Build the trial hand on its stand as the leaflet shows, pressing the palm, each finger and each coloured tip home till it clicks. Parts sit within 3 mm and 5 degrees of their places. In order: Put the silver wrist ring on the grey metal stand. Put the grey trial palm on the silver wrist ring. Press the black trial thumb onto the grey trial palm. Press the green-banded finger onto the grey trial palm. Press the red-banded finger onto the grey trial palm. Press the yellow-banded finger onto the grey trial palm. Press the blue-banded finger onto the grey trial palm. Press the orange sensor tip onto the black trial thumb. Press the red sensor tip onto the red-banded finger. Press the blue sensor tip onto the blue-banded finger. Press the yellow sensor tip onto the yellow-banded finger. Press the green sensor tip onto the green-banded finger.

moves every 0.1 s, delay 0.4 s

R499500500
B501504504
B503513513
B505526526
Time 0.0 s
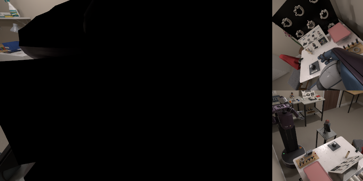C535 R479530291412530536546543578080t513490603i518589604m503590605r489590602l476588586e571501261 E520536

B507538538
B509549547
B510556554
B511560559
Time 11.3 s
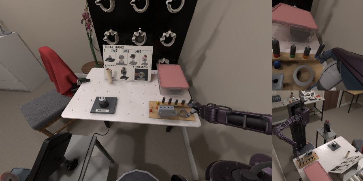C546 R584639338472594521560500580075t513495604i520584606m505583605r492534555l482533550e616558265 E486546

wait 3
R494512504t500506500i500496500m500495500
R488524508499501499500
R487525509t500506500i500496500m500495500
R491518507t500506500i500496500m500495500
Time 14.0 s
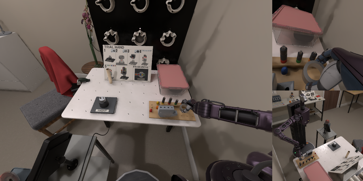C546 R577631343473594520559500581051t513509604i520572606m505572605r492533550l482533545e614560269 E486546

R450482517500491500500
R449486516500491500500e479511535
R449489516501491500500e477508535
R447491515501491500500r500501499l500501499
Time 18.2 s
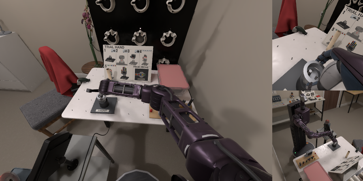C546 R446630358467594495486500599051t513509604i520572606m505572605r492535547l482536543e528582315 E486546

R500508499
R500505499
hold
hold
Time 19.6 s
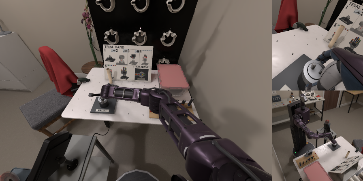C546 R446636358467594495486500599057t513505605i520575606m505575605r492535547l482536543e527585314 E486546

R500497499r500500502
R500486499
R500475498r500500502l500500501
R503466491500495500500l500499501
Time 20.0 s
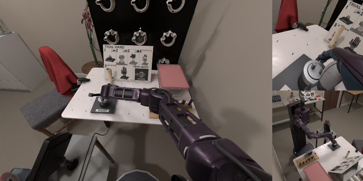C546 R446636358467594495486500599064t513501605i520578606m505578605r492534553l482533547e527585314 E486546

R507465482500489500500
R511474472500485500500e529486507
R514486465499483500500e531492504
R515496461499482500500e532498501
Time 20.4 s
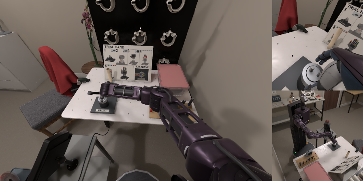C546 R446630357467594495486500599064t513501605i520577606m505578605r492534555l482533549e530581316 E486546

R516503461499482500500e530502499
R516507460499482500500e528503497
R515508461499483500500e525504496
R513507465499486500500e520503496
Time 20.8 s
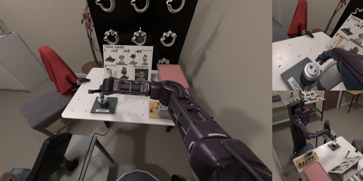C546 R451620346469594488465500594064t513501605i520577606m505578605r492534555l482533550e542578318 E486546

R510505472499489500500e516502497
R505502484e509501498
R502501493e504501499
Re501499500
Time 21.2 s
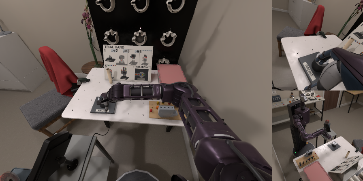C546 R458623330472594481444500583064t513501605i520577606m505578605r492534555l482533550e553579316 E486546

hold
R499500499
B501498501
B504491504
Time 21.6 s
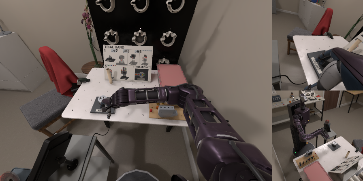C546 R461624325473594479438500579064t513501605i520577606m505578605r492534555l482533550e555579316 E486546

B508482509
B513473514
B517464518
B521457521
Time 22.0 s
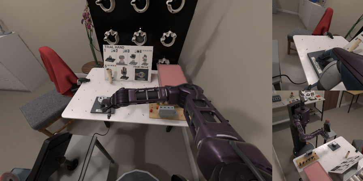C546 R461624325474594479438501579064t513501605i520577606m505578605r492534555l482533550e555579316 E486546

B524450524
B526446526
B528442529
B529440530
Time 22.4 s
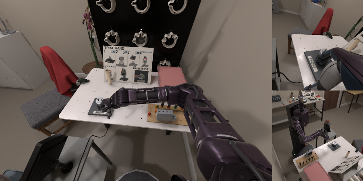C546 R461624325474594479438501579064t513501605i520577606m505578605r492534555l482533550e555579316 E486546

B529440530
B529440530
B528444528
B525448526
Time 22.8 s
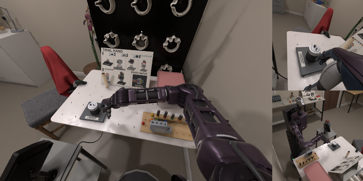C546 R461624325474594479438501579064t513501605i520577606m505578605r492534555l482533550e557579319 E486546

B523452523
B519460520
B516467516
B512475512
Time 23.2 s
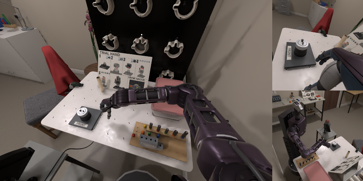C546 R460624325473594478438501579064t513501605i520577606m505578605r492534555l482533550e555579318 E486546

B507484508
hold
hold
hold
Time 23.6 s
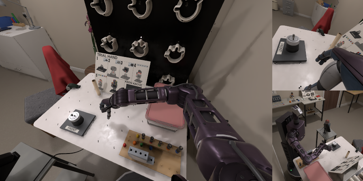C546 R460624324473594478438501579064t513501605i520577606m505578605r492534555l482533550e554579316 E486546

hold
hold
hold
hold
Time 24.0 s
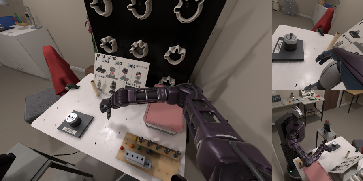C546 R460624324474594478438501579064t513501605i520577606m505578605r492534555l482533550e554579316 E486546

hold
R505499491500495500500t500505500i500496500m500495500
R511499484500490500500
R512499483500486500500m500495500
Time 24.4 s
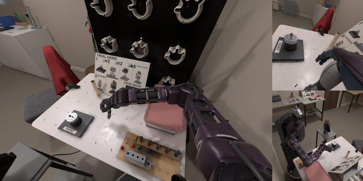C546 R461624325473594478438501579064t513501605i520577606m505578605r492534555l482533550e555579316 E486546

R511498484500482500500t500504500i500496500m500496500
R510498485500481500500t500501500i499500500m500499500
R509498484500480500500t500507500i499498500m500497500r499500499l500500499
R509498484500480500500t500502500m500499500r499500500l501500500
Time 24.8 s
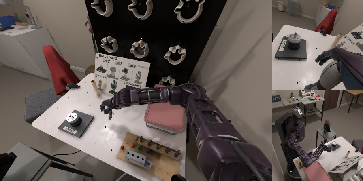C546 R464624321476594476431501572056t513505605i520574606m505573605r492534555l482533550e559578315 E486546

R509498485500480500500t500507500i500496500m500496500r500500499l500500499
R510499485499481500500t499499500i501498500m500500499r500500501l500500501
R509499485499481500500m500501500
R509499485500480500500
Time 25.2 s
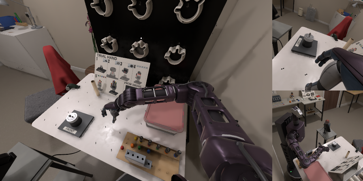C546 R468623315482594471416500554052t513508605i520573606m505571605r492534555l482533550e563575315 E486546

R509498485500480499500t500498500
R510498485500480499500
R509499485500481500500
R509499485500481500500e499501500
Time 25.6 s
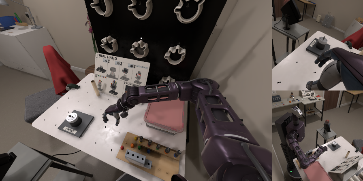C546 R473623308491594467403500525047t512510605i520570606m505570605r492534556l482533550e565571315 E486546

R509499484500480500500e497499501
R509499484500480500500
R509499484500481500500
R510499484500480499500
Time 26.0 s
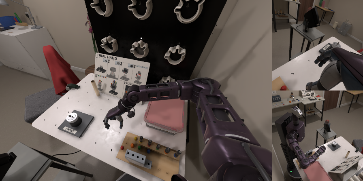C546 R478622302501594466400500497049t512509605i520570606m505571605r492534556l482533550e565572315 E486546

R510499485499480499500
R509499485499480500500
R509500484500481500500
R509500483500481500500
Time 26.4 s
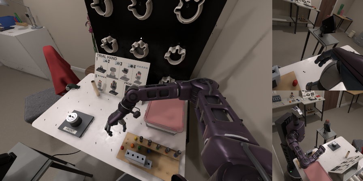C546 R482622296510594468405500469049t512509605i520570606m505571605r492534556l482533550e564572316 E486546

R510500484500481499500
R510499484500480499500
R510500484500480500500e489491505
R509500484500481500500e488487506
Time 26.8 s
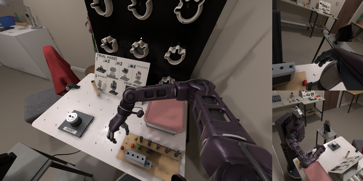C546 R487622290519594472418500443049t512509605i520570606m505571605r492534556l482533550e561574316 E486546

R510500485500481500500e487487505
R510501485500481499500e485483506
R511503484500481499500e485481506
R511505485500484500500e488491503
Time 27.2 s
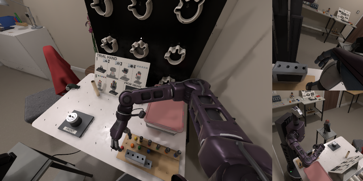C546 R491622285526594478434500425049t512509605i520570606m505571605r492534556l482533550e558572317 E486546

R510506487499487500500e494500501
R507504492500493500500
R502501496500497500500
hold
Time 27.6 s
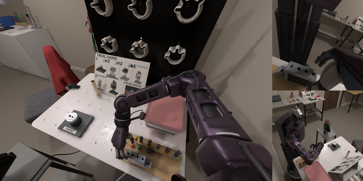C546 R496622279531594486458501409049t512509605i520570606m505571605r492534556l482533550e552565320 E486546

hold
hold
hold
R505510498t500505500i500496500m500495500
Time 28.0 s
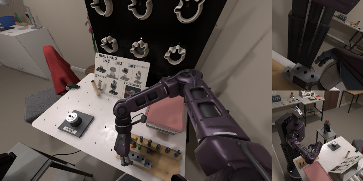C546 R499624276532594490469500405049t512509605i520570606m505571605r492534556l482533550e551565320 E486546

R510520497500501499500
R510520496i500495500m500495500
R506514497t500504500i500494500m500495500
R503507497t500504500i500494500m500495500
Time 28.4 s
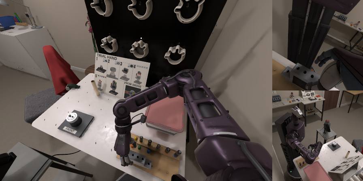C546 R499624276532594489469500405049t512509605i520570606m505571605r492534556l482533550e551566320 E486546

Rt500504500i500494500m500495500
Rt500504500i500494500m500495500
Rt500505500i500493500m500495500
Rt500505500i499493500m500495500
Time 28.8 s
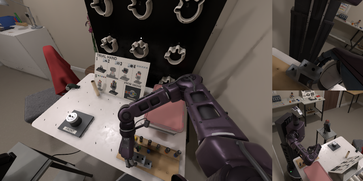C546 R503632274533594489468500405035t513515605i520562606m505563605r492534556l482533550e553570319 E486546

Rt500500499i499499500m500495500
R499500500t500505499i499496499m500498499r500500499
Rt501512497i499493498m500497498r500500498l501500498
Rt501518496i499491497m500495497r500500497
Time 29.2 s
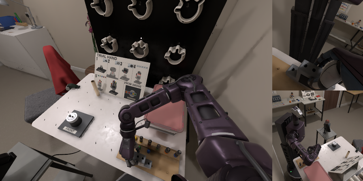C546 R503632274533594489468500405027t513518605i521557606m505558606r492534556l482533550e554570319 E486546

hold
Ri499491497m500493498r500500498l501500498
Rr500500498
Rt502516496r500500498l501500498
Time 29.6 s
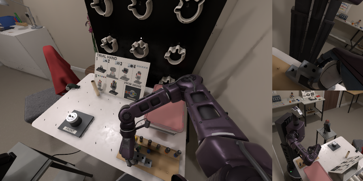C546 R503632275533594489468500405026t512518604i520556606m505557605r492534554l482533549e554570319 E486546

R499499499
Rt502517496r500500498l500500498
hold
hold
R498487501501502500500r500501498l500501498
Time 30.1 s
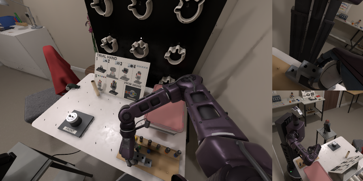C546 R503632275533594489468500405025t512519604i520556606m506557605r492533551l483533546e553570319 E486546

R496476504501505500500
R493476509500510500500
R490482513500515500500e510488499
R489489516500517500500t503517496m499493497r500501499l500501499e511489499
R488493517500518500500
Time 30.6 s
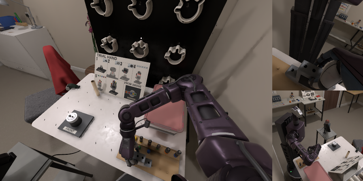C546 R503630275533594489467500405025t512519604i520556606m506557605r492533550l482533545e554569319 E486546

R487496518500518500500
R487496518500518500500
R487498518500518500500m500494498r499501499
R487499518500518500500
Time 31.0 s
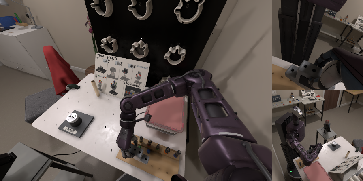C546 R499622281529594482448501415025t512519604i520556606m506557605r492535548l482534543e559564319 E486546

R487500517500518500500
R488500517501518500500
R488500517501518500500
R487500518501518500500e504497499
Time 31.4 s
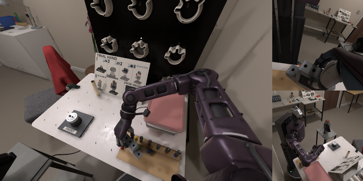C546 R494621288524594475427500431025t513518604i520556606m505556605r492535547l482535543e562564318 E486546

R487501517500518500500e502495500
R488501517500518500500
R488501517500518500500
R488500518501518500500
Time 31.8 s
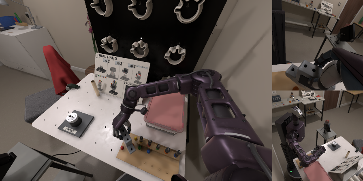C546 R489621295518594470414501450025t513519604i520556606m506557605r491536547l482535543e563564317 E486546

R488500517501515500500
R488500514501511500500
R492500508501506500500
R497499502
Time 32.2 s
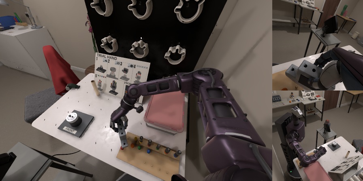C546 R483622303509594466403501477025t513519604i520556606m506557605r491536547l482535543e564562317 E486546

hold
R500499499500500501500
hold
hold
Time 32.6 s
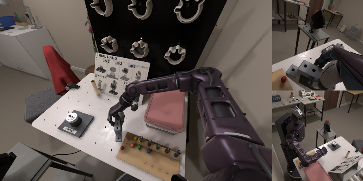C546 R479622308504594466400501490025t513519604i520556606m506557605r491536547l482535543e563562318 E486546

B499502499
B496509496
B492518491
B487528487
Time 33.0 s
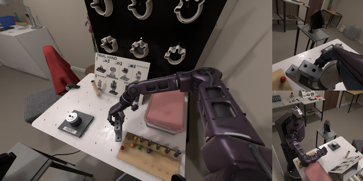C546 R479622308503594466400500490025t513519604i520556606m506557605r491536547l482535543e563562318 E486546

B484536483
B480544479
B478550476
B476555473
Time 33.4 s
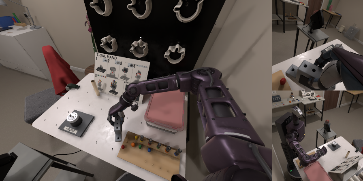C546 R479622308503594466400500490025t513519604i520556606m506557605r491536547l482535543e561562315 E486546

B475558472
B473561471
B473562470
B474561470
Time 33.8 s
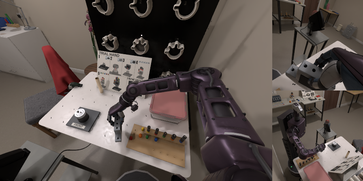C546 R479622308503594466400500490025t513519604i520556606m506557605r491536547l482535543e562562317 E486546

B475559472
B476554474
B478548477
B481541480
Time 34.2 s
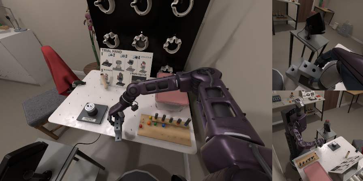C546 R479622308503594466400500490025t513519604i520556606m506557605r491536547l482535543e563562318 E486546

B486533484
B489525488
B493515493
hold
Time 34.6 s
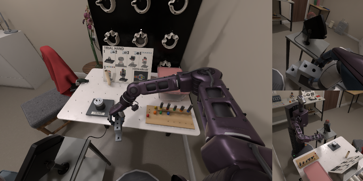C546 R479622309503594466400500490025t513519604i520556606m506557605r491536547l482535543e564562318 E486546

hold
Rt501516496
hold
hold
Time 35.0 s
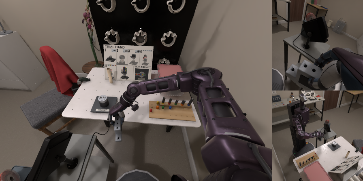C546 R480622309504594466400500490025t513519604i520556606m506557605r491536547l482535543e564562318 E486546

hold
hold
hold
R494497508500505500500
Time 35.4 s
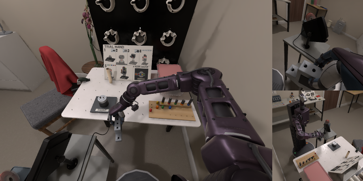C546 R479622308503594466400500490025t512519604i520556605m506557605r491536547l482535543e563562317 E486546

R487494517500510500500
R485493520500514500500
R486493519500518500500
R487492518501519500500
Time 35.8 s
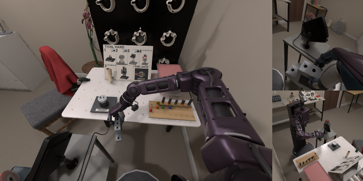C546 R478622310502594466400500493025t512519604i520556605m506557605r491536547l482535543e562562318 E486546

R487492518501520500500e493481503
R487492518500520500500e491477502
R488492517500519500500e488478502
R488492518501520500500
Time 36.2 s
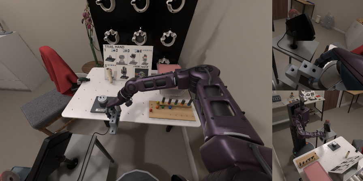C546 R473620317496594466401500513025t512519604i520556605m506557605r491536547l482535543e561560318 E486546

R487491518501520500500
R487492517500520500500
R487492517500520500500
R487493517500520500500
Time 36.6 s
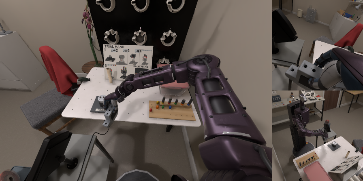C546 R467616326485594469410500544025t512519604i520556605m506557605r491536547l482535543e555549319 E486546

R487492517500520500500
R487492518500520500500
R487492518501520500500t503517496i499492498
R487493517501520500500
